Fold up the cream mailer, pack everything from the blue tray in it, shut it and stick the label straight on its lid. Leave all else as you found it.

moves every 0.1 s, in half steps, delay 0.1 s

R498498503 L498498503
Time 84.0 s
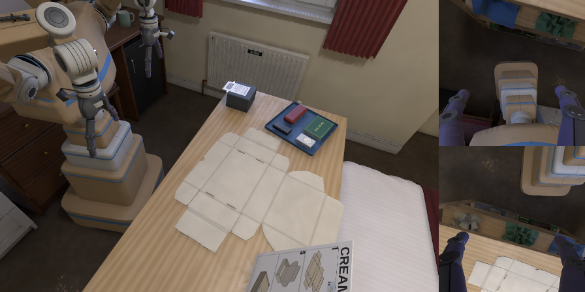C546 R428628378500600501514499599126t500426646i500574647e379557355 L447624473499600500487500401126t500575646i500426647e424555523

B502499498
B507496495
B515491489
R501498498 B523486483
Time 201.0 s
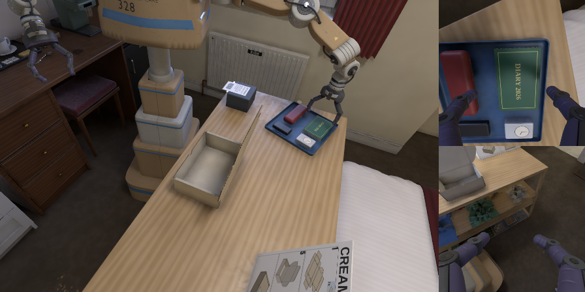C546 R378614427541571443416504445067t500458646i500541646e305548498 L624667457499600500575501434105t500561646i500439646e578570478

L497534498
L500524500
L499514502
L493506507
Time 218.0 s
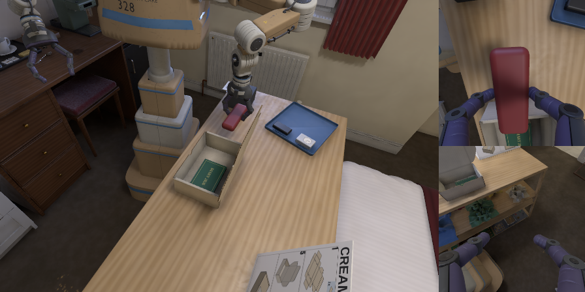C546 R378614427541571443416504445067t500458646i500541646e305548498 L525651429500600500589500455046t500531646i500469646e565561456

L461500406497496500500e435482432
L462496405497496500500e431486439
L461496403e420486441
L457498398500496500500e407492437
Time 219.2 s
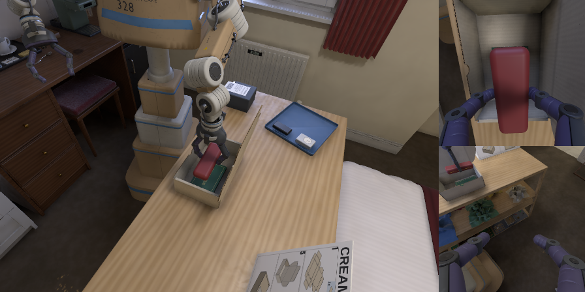C546 R377614427541571443416504445067t500458646i500541646e305548498 L504651379500600500592500462046t500531646i500469646e512563430

hold
hold
L503524507
L503552507
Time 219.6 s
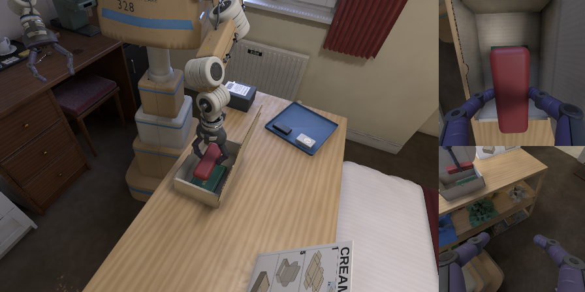C546 R378614428541571443416504445067t500458646i500541646e305548498 L504653379500600499592500462046t500531646i500469646e513564430

L503566507
L501566508
L501560508
L503554507
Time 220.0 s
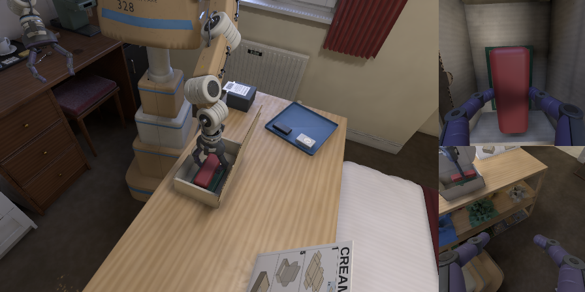C546 R377614427541571443416504445067t500458646i500541646e305548498 L505666379500600500592500462046t500531646i500469646e508572431

L503538507
L501524508
L501510506
hold
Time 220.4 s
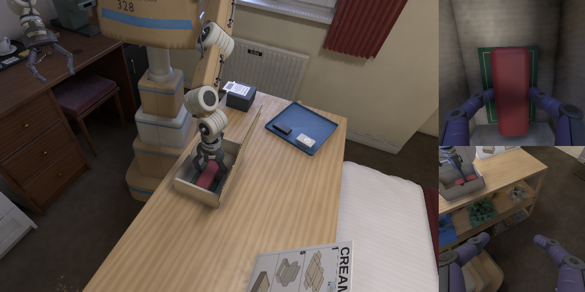C546 R377614428541571443416504445067t500458646i500541646e305548498 L505673380500600499592500462046t500531646i500469646e504581433

hold
hold
Lt500491498i500513497
L503504510t500501500i500501500
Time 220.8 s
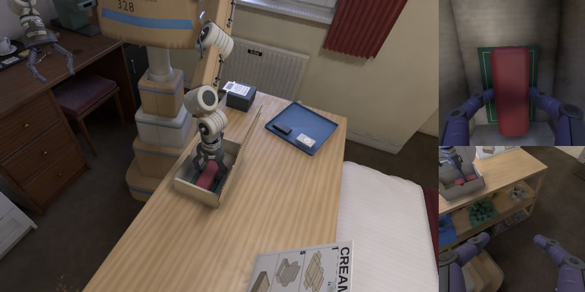C546 R377614428541571443416504445067t500458646i500541646e305548498 L505673380500600499592499462046t500531646i500468646e504581433

Lt500502500i500498500
Lt500504500i500496500
hold
hold
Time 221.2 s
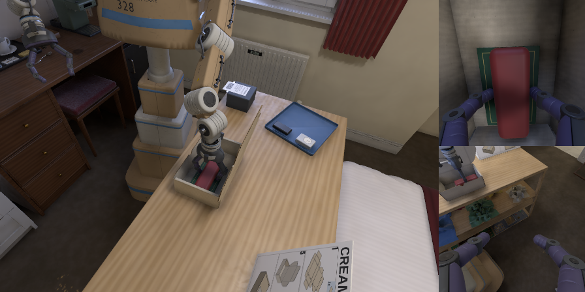C546 R377614427541571443416504445067t500458646i500541646e305548498 L505674380500600499592500462052t500535646i500466646e504581433

Li500497501
Li500497501
L503496507i500496501
L501492506
L501488506i500496501
L503482507t500501500i500499500
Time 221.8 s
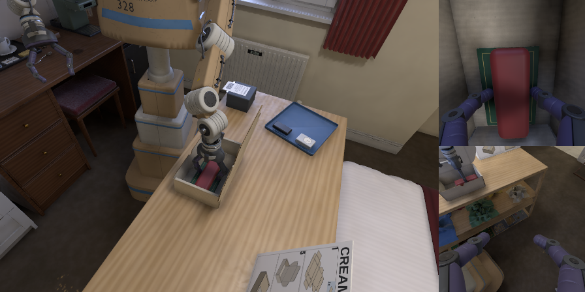C546 R377614427541571443416504445067t500458646i500541646e305548498 L505673380500600499592500462056t500536646i500463647e505580433

L504462508i500501500
L501430508
L502406514
L508398523502502501500
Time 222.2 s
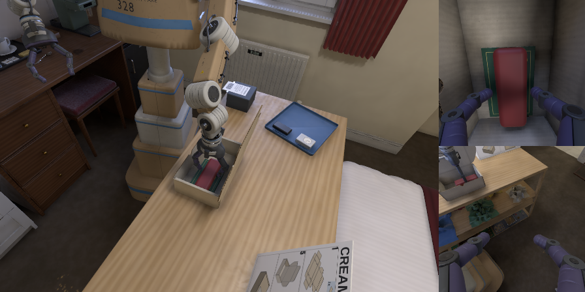C546 R377614427541571443416504445067t500458646i500541646e305548498 L505664380500600498592499462057t500537646i500463647e513570431

L519412543502504501500
L529436570502506501500e610440521
L536464591503506500500e606448531
L543482606503506500500e600466542
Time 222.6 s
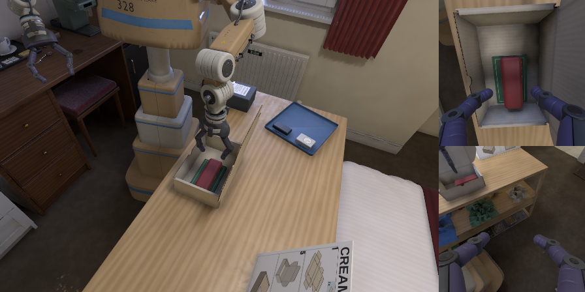C546 R378614427541571443416505445067t500458646i500541646e305548498 L508648389500600498591499458057t500537646i500463647e536556435

L545492613504506501500e596484548
L546494611503506502500
L546494611503508502500
L545494613504508501500
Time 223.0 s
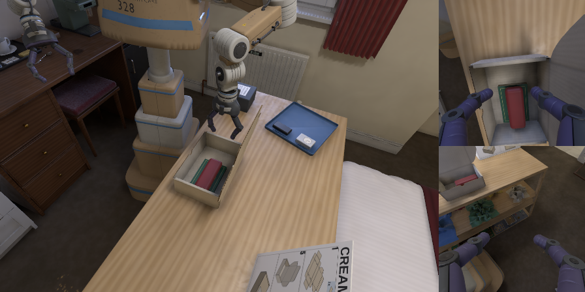C546 R378614427541571443416505445067t500458646i500541646e305548498 L517646411500600498589499454057t500537646i500463647e556554447

L549498611503508500500
L557504606503508500500
L571504594504508501500
L586502573504508501500
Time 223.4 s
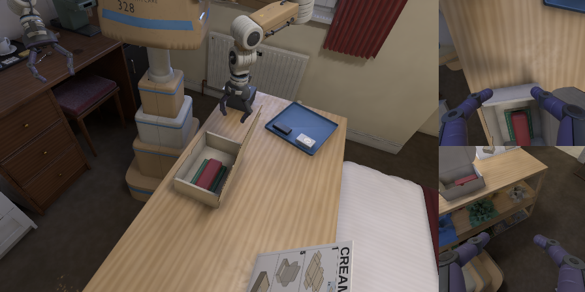C546 R378614428541571443416504445067t500458646i500541646e305548498 L528646432500600498586499449057t500537646i500463647e571557463

L603502548503508500500
L610506524501508498500
L613508504501508498500
L613508492501508498500
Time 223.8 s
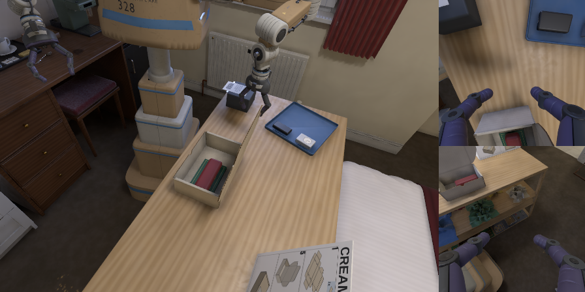C546 R378614428541571443416504445067t500458646i500541646e305548498 L550647440499600499583500444057t500537646i500463647e579561482

L611510485501508498500
L610510487498506499500
L608508486498506499500
L609508484500508497500
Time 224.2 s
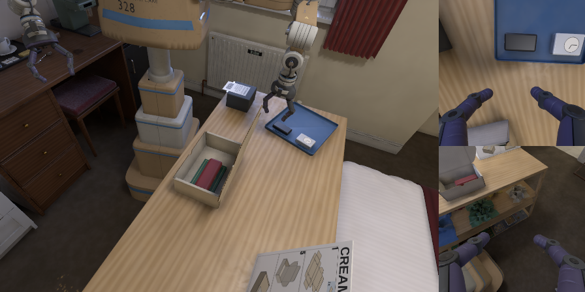C546 R378614427541571443416504445067t500458646i500541646e305548498 L573650437498600499580501440057t500537646i500463647e580562486

L609506481500508497500
L606506482498506496500
L596506485498506496500e484496447
L581506486500506497500e477494435
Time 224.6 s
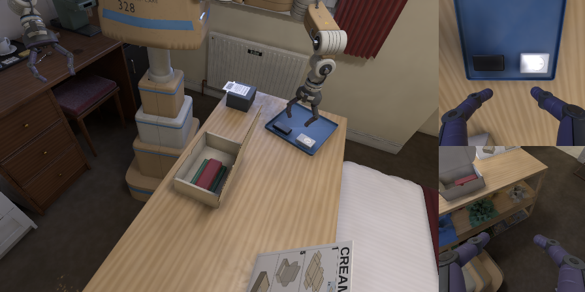C546 R378614427541571443416504445067t500458646i500541646e305548498 L595652434498600499577501436057t500537646i500463647e578562478

L554502489e478498445
L527496492e488504469
hold
hold
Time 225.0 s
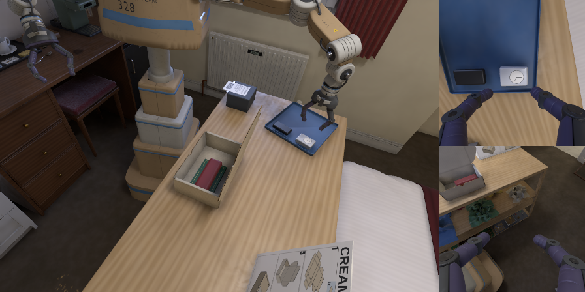C546 R378614427541571443416504445067t500458646i500541646e305548498 L605653432498600500575501434057t500537646i500463647e575562471

hold
hold
hold
L497496500
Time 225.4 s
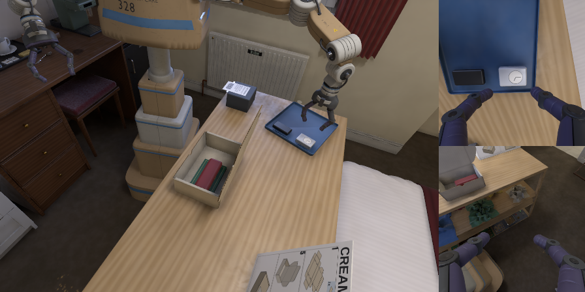C546 R378614427541571443416504445067t500458646i500541646e305548498 L605653432499600500575501434057t500537646i500463647e575562471

hold
hold
hold
L496524502t500512501i500488500
L496552499t500513501
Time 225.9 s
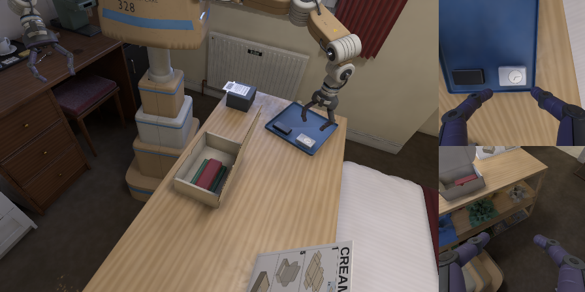C546 R378614427541571443416504445067t500458646i500541646e305548498 L605653432499600499575500434057t500537646i500463647e575562471

L495564497498502499500t500511500
L495560497498502499500
L495556497
L494552498
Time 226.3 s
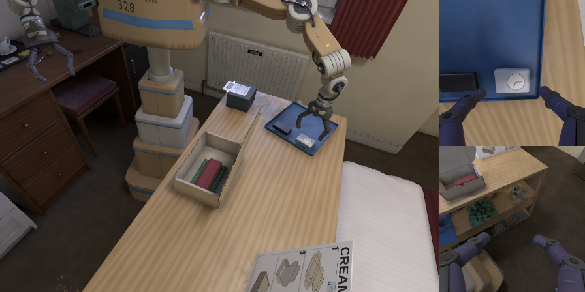C546 R378614427541571443416504445067t500458646i500541646e305548498 L604667431499600500575500433081t500550646i500452647e572569466

L494542498
L496530502
L498516503
L498504503
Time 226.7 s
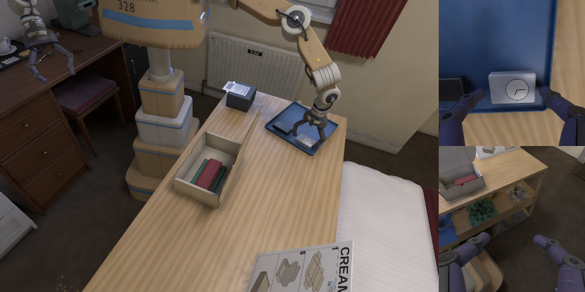C546 R378614427541571443416504445067t500458646i500541646e305548498 L604676431499600500575500433081t500550646i500452647e569575464

hold
hold
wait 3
L500494503
hold
